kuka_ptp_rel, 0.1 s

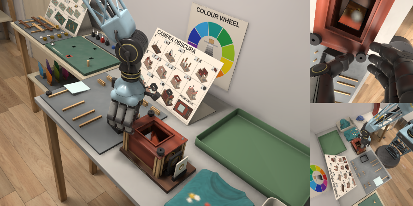R joints -8 36 -39 121 38 36 104, 560 -219 147, 0 0 -100, -95 -31 0, 33, tips 0 -29 176, 30 26 178, 0 27 178, -30 27 178. Torso joints 530. Camera 55 -749 768, 62 52 -59, 69 -72 10

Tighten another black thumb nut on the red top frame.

PTP_REL {A1 2.46, A2 -0.82, A3 2.88, A4 -0.09, A5 -2.49, A6 -0.73, A7 -9.15}
GRIP(32.2)
